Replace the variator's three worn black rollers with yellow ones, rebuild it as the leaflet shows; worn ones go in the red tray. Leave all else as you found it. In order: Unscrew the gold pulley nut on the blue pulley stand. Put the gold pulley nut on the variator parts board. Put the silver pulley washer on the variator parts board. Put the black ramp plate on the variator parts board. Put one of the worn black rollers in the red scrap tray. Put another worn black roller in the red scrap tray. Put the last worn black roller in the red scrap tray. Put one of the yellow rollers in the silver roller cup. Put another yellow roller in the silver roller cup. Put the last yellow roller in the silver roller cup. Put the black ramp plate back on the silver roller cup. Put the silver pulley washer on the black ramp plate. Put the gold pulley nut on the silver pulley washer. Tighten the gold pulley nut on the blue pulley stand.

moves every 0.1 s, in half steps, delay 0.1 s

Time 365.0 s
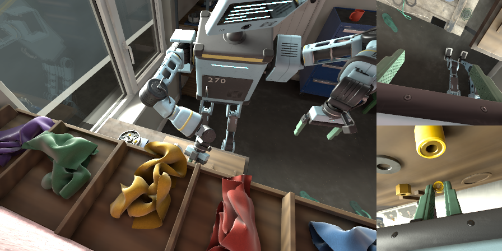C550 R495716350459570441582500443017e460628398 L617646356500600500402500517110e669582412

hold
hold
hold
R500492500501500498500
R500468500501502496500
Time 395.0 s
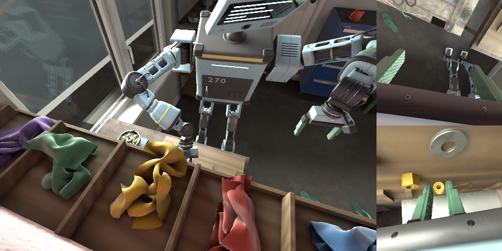C550 R494716350503571429600500504028e438627410 L617646356500600500402500517110e669582412

hold
R500484500e492496507
R500460500501502498500e477494517
R500456500510514487500e469500524
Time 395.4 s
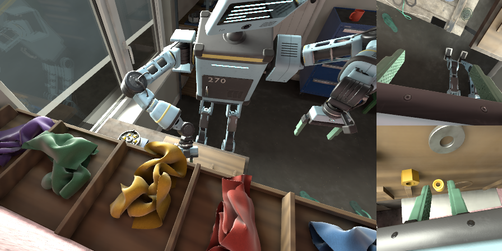C550 R494714350503571429600500504028e437627411 L617646356500600500402500517110e669582412

R497478500524532473500e482502514
R498494499536552460500
R500500497544568453500
R502498497547580456500
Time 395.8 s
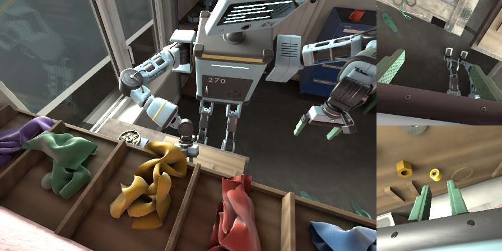C550 R494709350502583444594480473028e434627413 L617646356500600500402500517110e669583412

R502500501549586460500
R502500501549590467500e533504477
R502502501548592477500
R503500500545584484500
